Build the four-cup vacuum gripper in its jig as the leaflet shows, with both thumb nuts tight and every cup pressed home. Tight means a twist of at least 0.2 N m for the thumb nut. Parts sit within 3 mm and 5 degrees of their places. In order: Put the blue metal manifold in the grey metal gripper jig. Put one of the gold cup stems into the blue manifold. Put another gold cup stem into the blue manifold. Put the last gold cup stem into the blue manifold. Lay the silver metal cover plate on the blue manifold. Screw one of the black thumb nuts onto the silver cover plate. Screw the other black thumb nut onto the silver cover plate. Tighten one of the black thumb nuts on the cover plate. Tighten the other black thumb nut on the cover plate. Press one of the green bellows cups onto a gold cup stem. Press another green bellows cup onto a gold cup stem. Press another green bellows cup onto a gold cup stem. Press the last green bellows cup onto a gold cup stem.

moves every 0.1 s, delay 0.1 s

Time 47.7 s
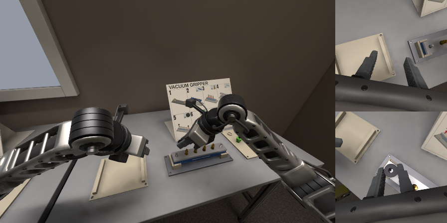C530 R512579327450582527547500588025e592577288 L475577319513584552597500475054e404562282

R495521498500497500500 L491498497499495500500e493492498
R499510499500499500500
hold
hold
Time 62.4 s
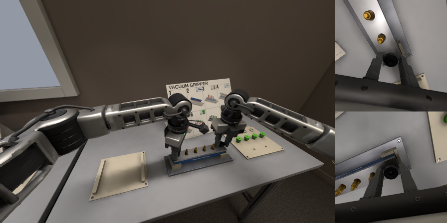C530 R560593339501600501598499517033e609552287 L510592326500600500469500405033e443540300

R500500500499444500500 L500500500500444500500
R500500500500444500500 L500500500500444500500
R500500500500444500500 L500500500500444500500
R500500500500444500500 L500500500500444500500
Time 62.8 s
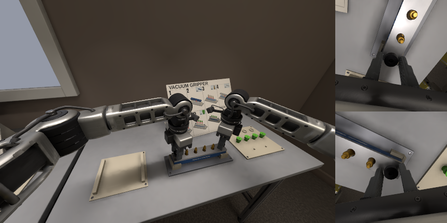C530 R560593339500600501554499584033e609551287 L510592326500600500549500413033e443540300

R500500500500444499500 L500500500500444500500
R500500500500444499500 L500500500500444500500
R500500500499444500500 L500500500500444500500
R500500500499444500500 L500500500500444500500
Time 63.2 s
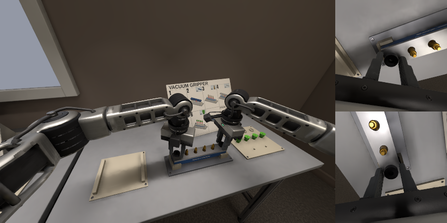C530 R560593339500600501474499597033e609550287 L510592326500600500597500478033e443541300

R500500500500444500500 L500500500500443500500
R500500500500444500500 L500500500500443500500
R500500500500444500500 L500500500500444500500e500508499
R500500500500444500500 L500501500500444500500
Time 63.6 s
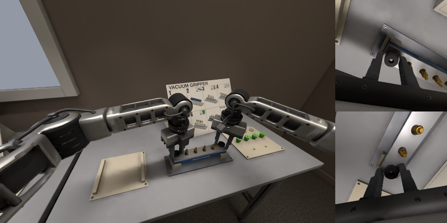C530 R560593339500600501411500546033e610549287 L510592326500600500582500557033e443542300

R500500500500444499500 L500500500500445500500
R500500500500447499500 L500500500500448500500
R500500500499454500500 L500500500500454500500
R500500500499472500500 L500500500500472500500
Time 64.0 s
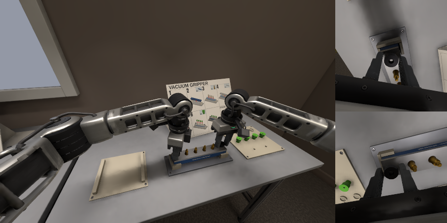C530 R560593339500600501405500469033e610548287 L510592326500600500517500598033e444544300

L500500500500490500500
R500500500500498500500 L500500500500498500500
R500500500500500500467 L500500500500500500467
hold
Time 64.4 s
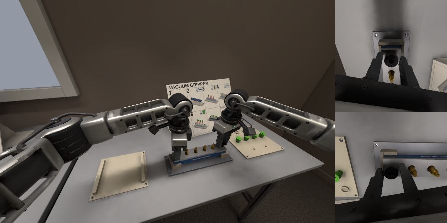C530 R560593339500600500412500453033e610548288 L510592326500600500500500600033e444545300

hold
hold
R500500500500503500500 L500500500500503500500
R500500500500519500500 L500500500500519500500
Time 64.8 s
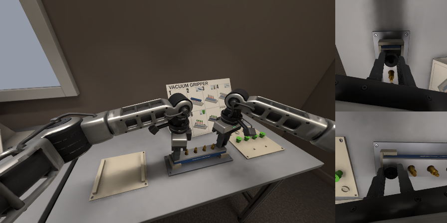C530 R560593339500600500411500454025e610548288 L510592326500600500501500600025e444545300

R500500500501538500500 L500500500500538500500
R500500500501550500500e501499499 L500500500500549500500
R500500500500554500500 L500500500500554500500
R500500500500555500500 L500500500500556500500
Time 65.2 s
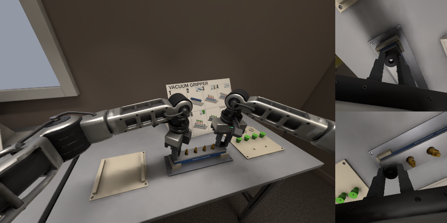C530 R560593339500600501400500510025e610548287 L510592326500600500555500584025e443544300

R500500500500556500500 L500500500500556500500
R500500500500556500500 L500500500500556500500
R500500500501556500500 L500500500500556500500
R500500500501556500500 L500500500500556500500
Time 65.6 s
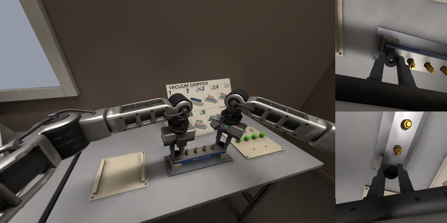C530 R560593339500600500439500580025e609549287 L510592326500600500599500516025e443542300

R500500500501556501500 L500500500500556500500
R500500500501556501500 L500500500500556500500
R500500500501557500500 L500500500500557500500
R500500500500557500500 L500500500500557500500
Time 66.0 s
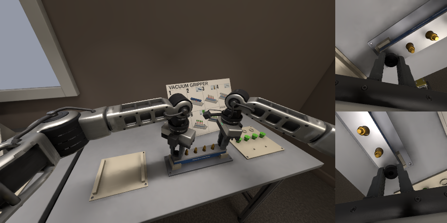C530 R560593339500600501518499598025e609550287 L510592326500600500579500438025e443541300

R500500500500556500500 L500500500500556500500
R500500500501556500500e500500500 L500500500500556500500
R500500500501556500500 L500500500500556500500
R500500500500556500500 L500500500500556500500
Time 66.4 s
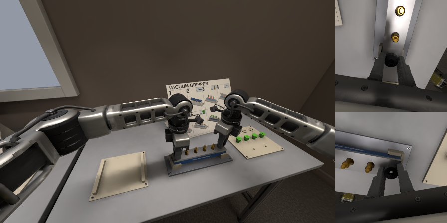C530 R560593339500600501585499553025e609551287 L510593326500600500507500400025e443540300

R500500500500556500500 L500500500500556500500
R500500500501556500500 L500500500500556500500
R500500500500556500500 L500500500500556500500
R500500500500556500500 L500500500500556500500
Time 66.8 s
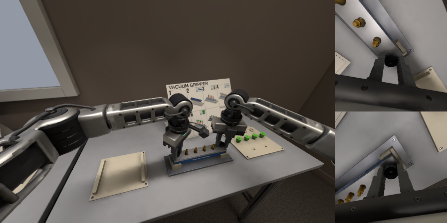C530 R560593339501600501596499473025e609552287 L510593326500600500432500427025e443539300

R500500500500557500500 L500500500500557500500
R500500500500557500500 L500500500500557500500
R500500500501556500500 L500500500500556499500
R500500500501556500500 L500500500500556500500
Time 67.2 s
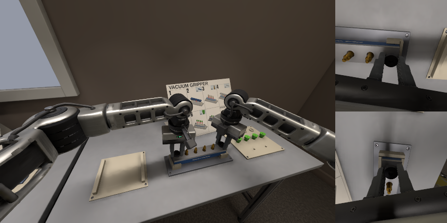C530 R560593339501600500545500411025e608554288 L510593326500600500400500502025e443538300

R500500500500555500500 L500500500500556500500
R500500500500553500500 L500500500500553500500
R500500500501546500510 L500500500500546500510
R500500500501528500508 L500500500500528500508
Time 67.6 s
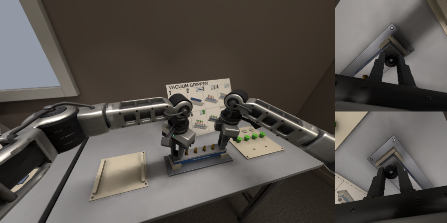C530 R560593339501600500468500405025e607556288 L510593326500600500431500572025e443538300

R500500500500510500500 L500500500500510500500
hold
hold
hold
hold
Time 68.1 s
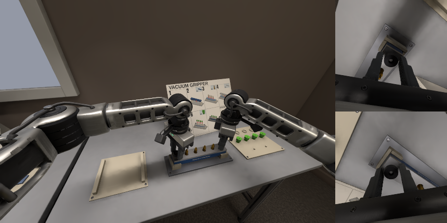C530 R560593339501600500453500412033e607557288 L510593326500600500444500583033e443538300

hold
L500501500
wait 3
R500500500500481500500 L499500500500481500500
R500500500500461500500 L499500500500461500500
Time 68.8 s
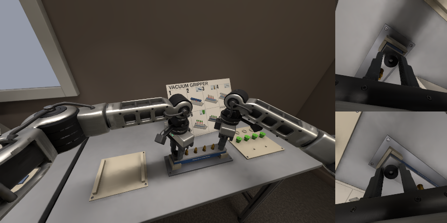C530 R560593339501600500453500411033e607557288 L510593326500600500444500583033e443538300

R500500500500450500500 L500500500500450500500
R500500500500446500500 L500500500500446500500
R500500500500444500500 L500500500500444500500e501506500
R500500500500444500500 L500500500500444500500
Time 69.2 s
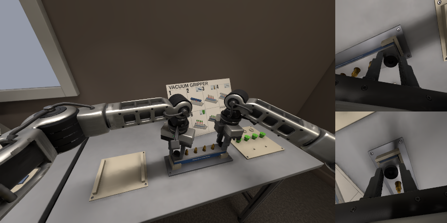C530 R560593339501600500519500402033e607555287 L510593326500600500404500530033e443538300

R500500500499444500500 L500500500500444500500
R501500500499444499500 L500500500500444500500
R500500500500444500500 L500500500500443500500
R500500500500444500500 L500500500500443500500
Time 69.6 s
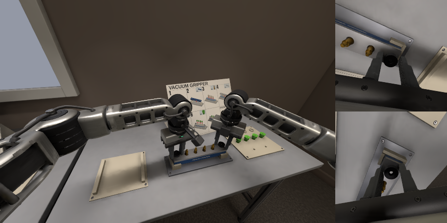C530 R560593339501600500585499448033e608554288 L510593326500600500414500450033e443540300

R500500500500444500500 L500500500500444500500
R500500500500444500500 L500500500500444500500
R500500500500444500500 L500500500500444500500
R500500500500444500500 L500500500500444500500
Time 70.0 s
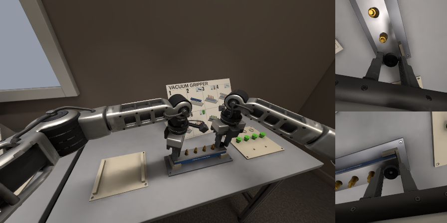C530 R560593339501600501596499527033e609552287 L510593326500600500480500402033e443541300

R500500500500444500500 L500500500500444500500
R500500500500444500500 L500500500500444500500
R500500500500444500500 L500500500500444500500
R500500500500444499500 L500500500500444500500
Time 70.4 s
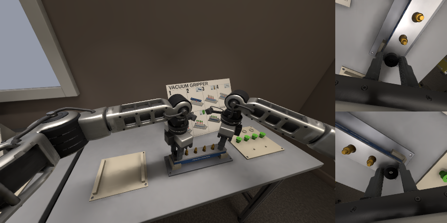C530 R560593339500600501545499589033e609551287 L510593326500600500558500419033e443541300

R500500500500444499500 L500500500500444500500
R500500500499443500500 L500500500500444500500
R500500500499444500500 L500500500500444500500
R500500500500444500500 L500500500500444500500
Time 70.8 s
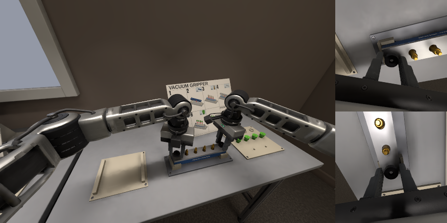C530 R560593339500600501464499593033e609550287 L510593326500600500599500488033e443542300

R500500500500444500500 L500500500500444500500
R500500500500444500500 L500500500500444500500
R500500500500444500500 L500500500500444500500
R500500500500444499500 L500500500500444500500
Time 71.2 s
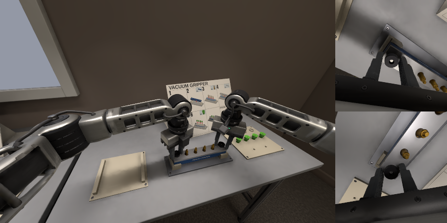C530 R560593339500600501407500537033e610549287 L510593326500600500576500565033e443543300

R500500500500447499500 L501500500499447500500
R500500500499454500500 L500500500499454500500
R500500500499472500500 L500500500500472500500
L500500500500490500500
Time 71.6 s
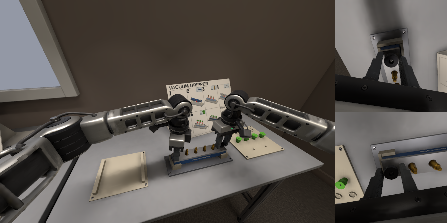C530 R560593339500600500407500462033e610548287 L510593326500600500510500600033e443545300

hold
R500500500500500500467 L500500500500500500467
hold
hold
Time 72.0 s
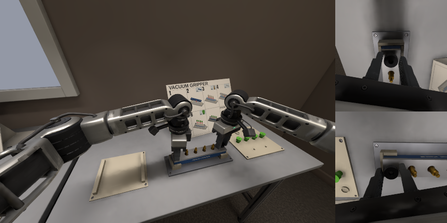C530 R560593339500600500411500454031e610548287 L510593326500600500500500600025e443545300

hold
R500500500500503500500 L500500500500503500500
R500500500500520500500e501497500 L500500500500520500500
R500500500501538500500 L500500500500538500500
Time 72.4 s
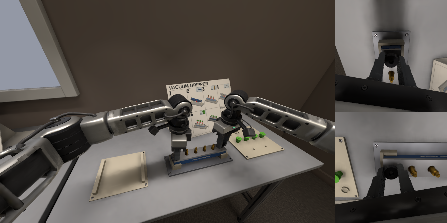C530 R560593339500600500411500455025e610548287 L510593326500600500502500600025e443545300

R500500500501549500500 L500500500500549500500
R500500500500554500500 L500500500500554500500
R500500500500556500500 L500500500500556500500
R500500500501556500500 L500500499500556500500
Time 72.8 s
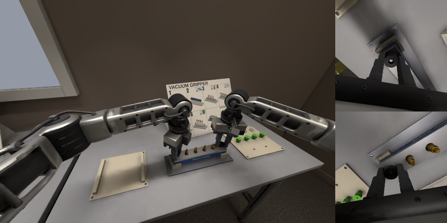C530 R560593339500600500402500520025e610548287 L510593326500600500563500578025e443543300

R500500500501556500500 L500500499500556500500
R500500500500556500500 L500500499500556500500
R500500500500556501500 L500500499500556500500
R500500500501556500500 L499500499500556500500
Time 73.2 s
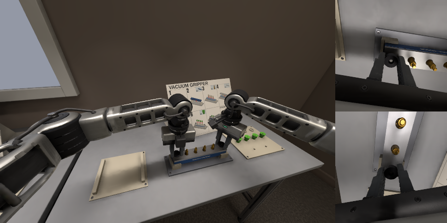C530 R560593338501600500448500586025e609549287 L510593326500600500600500506025e443542300

R500500500501556500500 L499500499500557500500
R500500500501556500500 L499500499500557500500
R500500500501556500500 L499500499500556500500
R500500500501556500500 L499500499500556500500
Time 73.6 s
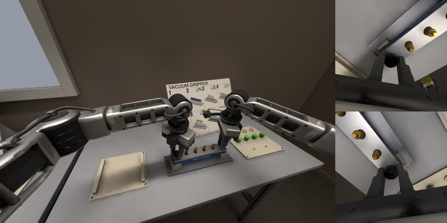C530 R560593338500600500528499596025e609550287 L510593326500600500571500430025e443540300

R500500500501557500500 L499500499500556500500
R500500500501557500500 L499500500500556500500
R500500500501556500500e500500500 L499500500500556500500
R500500500500556500500 L499500500500556500500
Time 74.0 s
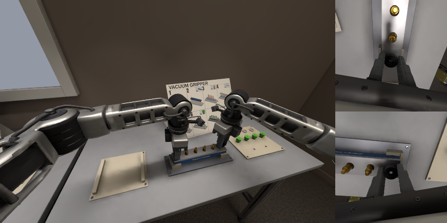C530 R560593339500600501590499544025e609552287 L510593326500600500497500400025e443539300

R500500500500556500500 L499500500500556500500
R500500500500556500500 L499500500500556500500
R500500500500556500500 L499500500501556500500
R500500500500556500500 L499500500501557500500
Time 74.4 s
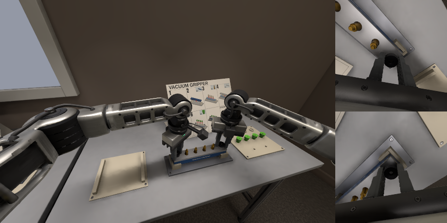C530 R560593339501600500593500463025e608553287 L510593326500600499424500435025e443539300

R500500500500556500500 L499500500500557500500
R500500500500556500500 L499500500500556500500
R500500500501557500500 L499500500500556500500
R500500500501556500500 L499500500500555500500
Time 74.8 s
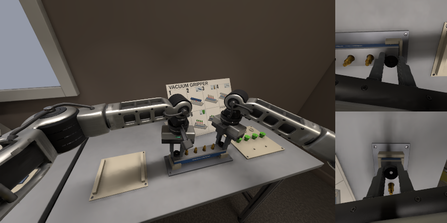C530 R560593339501600500536500407025e608554287 L510593326500600500401500512025e443538300

R500500500500553500500 L499500500501552500500
R500500500500546500510 L500500500501546500510
R500500500500528500508 L500500500500529500508
R500500500500510500500
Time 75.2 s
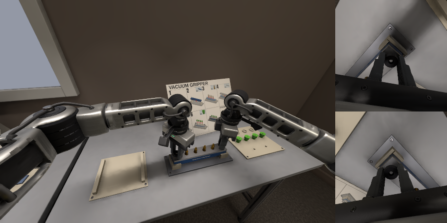C530 R560593339501600500461500408035e607556287 L510593326500600500436500577025e443538300

hold
hold
hold
hold
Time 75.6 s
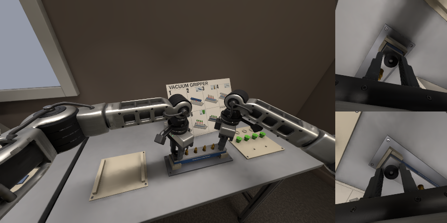C530 R560593339501600500453500412033e607556287 L510593326500600500444500583033e443538300

hold
R500500500500481500500 L500500500500481500500
R500500500500461500500 L500500500500461500500
R500500500500450500500 L500500500500450500500
R500500500500446500500 L500500500500446500500
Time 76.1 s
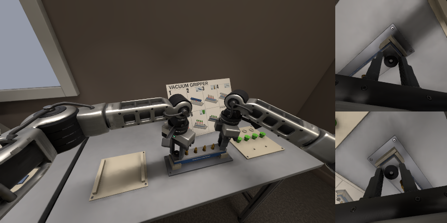C530 R560593339501600500488500401033e607556287 L510593326500600500418500557033e443538300

R500500500500444500500 L500500500500444500500e501506500
R500500500500444500500 L500500500500444500500
R500500500500444499500 L500501500500444500500
R500500500500444499500 L500501500500444500500
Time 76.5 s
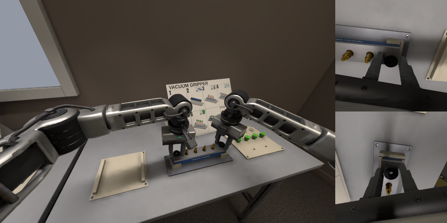C530 R560593339501600501565500424033e608554287 L510593326500600500402500478033e443539300

R500500500500443500500 L500500500500444500500
R500500500499443500500 L500499500500444500500
R500500500499444500500 L500500500500444500500
R500500500500444500500 L500500500500443499500
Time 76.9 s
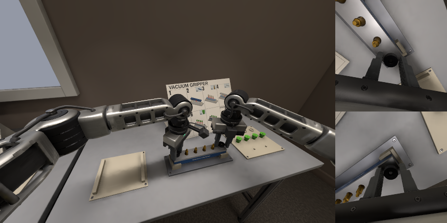C530 R560593339501600500600499497033e608553287 L510593326500600500450500413033e443540300

R500500500500444500500 L500500500500443499500
R500500500500444500500 L500500500500444500500
R500500500500444500500 L500500500500444500500
R500500500500444500500 L500500500500444500500
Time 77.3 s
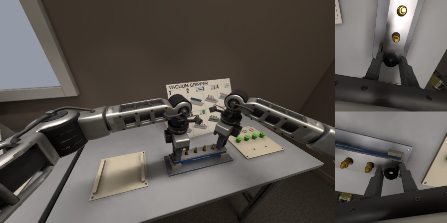C530 R560593339500600501570499572033e609551287 L510593326500600500531500405033e443541300

R500500500500444500500 L499500500500444500500
R500500500500444500500 L500500500500444500500
R500500500500444500500 L500500500500444500500
R500500500500444499500 L500500500500444500500
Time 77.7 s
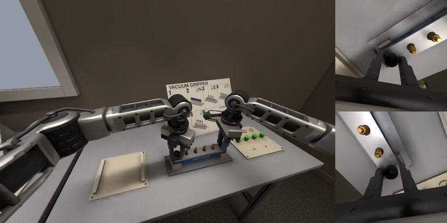C530 R560593339500600501494499600033e609550287 L510593326500600500591500458033e443541300

R500500500500444499500 L500500500500444500500
R500500500499444500500 L500500500500444500500
R500500500499444500500e501493501 L500500500500444500500
R500500500500444500500 L500500500500444500500
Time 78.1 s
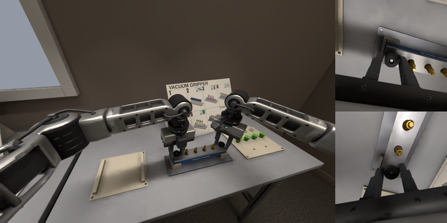C530 R560593339500600500423500563033e610549287 L510593326500600500592500539033e443542300

R500499500500444500500 L500500500500444500500
R500500500500444500500 L500500500500444500500
R500500500500447499500 L500500500500447500500
R500500500500454499500 L500500500500454499500
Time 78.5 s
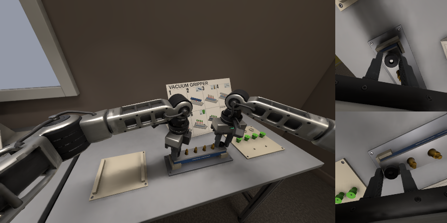C530 R560593339500600500401500486033e610547287 L510593326499600500534500594033e443543300

R500500500500472500500 L500500500500472499500
hold
hold
R500500500500500500467 L500500500500500501467
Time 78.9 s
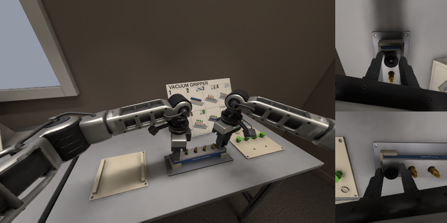C530 R560593339500600501411500454033e610547287 L510593326500600500501500600033e443544300

hold
hold
hold
R500500500500503500500 L500500500500503500500
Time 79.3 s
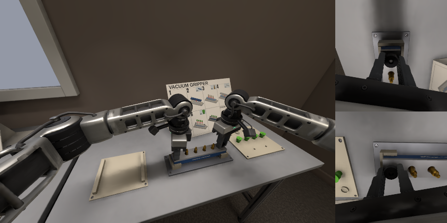C530 R560593339500600501411500454025e610547287 L510593326499600500500500600025e443544300

R500500500500520500500 L500500500500520500500
R500500500500538500500 L500500500500538500500
R500500500500549500500 L500500500500549500500
R500500500500554500500 L500500499500554500500
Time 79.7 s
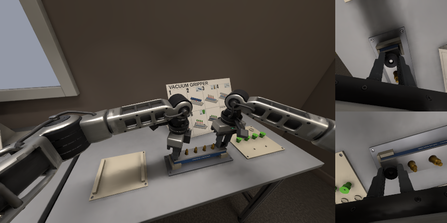C530 R560593339500600501401500490025e610547287 L510593327500600500537500593025e443544300

R500500500500556500500 L500500499500556500500
R500500500500556500500 L500500499500556500500
R500500500500556500500 L500500499500556500500
R500500500501556500500 L500500499500556500500
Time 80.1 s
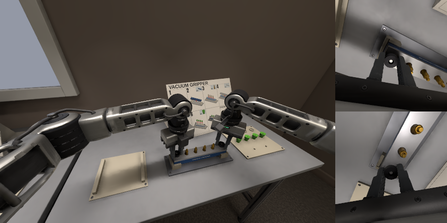C530 R560593338500600500425500566025e610548287 L510593327500600500593500536025e443542300

R500500500501556500500 L500500499500556500500
R500500500501556500500 L499500499500556500500
R500500500501556501500 L499500499500556500500
R500500500501556501500 L499500499500557501500
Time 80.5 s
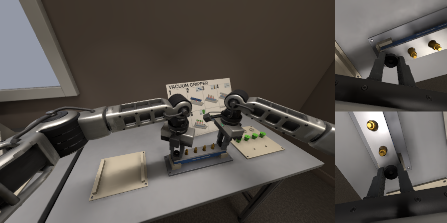C530 R560593338501600501497499600025e609550287 L510593327501600500590500456025e443541300

R500500500501556500500 L499500499500557501500
R500500500500556500500 L499500499500556500500
R500500500500557500500e500499500 L499501499500556500500
R500500500501557500500 L499500499500556501500
